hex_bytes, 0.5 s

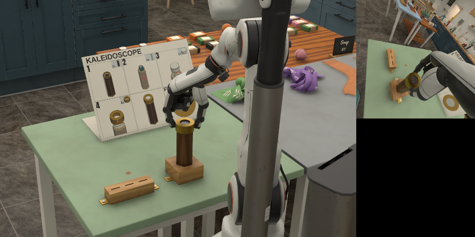R 37 852 1593, 0 100 0, -98 0 19, 30, tips 16 32 177, 27 104 178, 9 63 99, -14 58 88, -31 58 80. Camera 1043, 1 47 88, 100 -2 0

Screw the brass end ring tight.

8007FF800800800800B997EB6FF82A7DA8FC820800800800800800800800800800
